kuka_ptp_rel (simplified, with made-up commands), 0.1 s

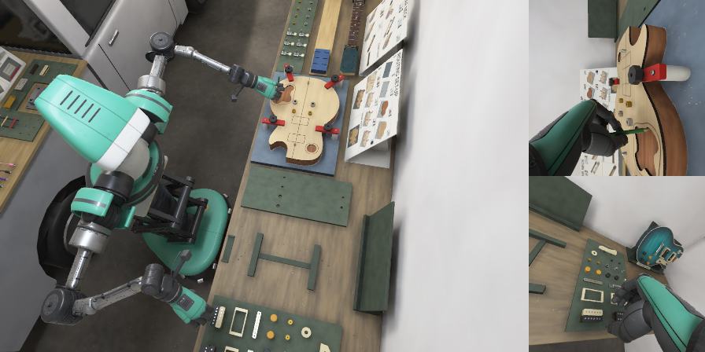R joints 116 92 -87 119 72 -86 51, 453 -416 207, 0 0 -100, 91 -42 -1, 28, tips 15 25 124, 21 68 125, 4 69 125, -12 69 122, -27 71 109. L joints 70 105 -71 117 53 -28 -9, 502 503 118, 46 55 -70, -82 57 -8, 0, tips 20 -37 125, 20 -49 122, 5 -40 64, -10 -40 108, -20 -40 96. Torso joints 230. Base. Camera 744 -434 1303, -16 40 -90, 97 22 -8

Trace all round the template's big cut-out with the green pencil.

R: GRIP(28.1)
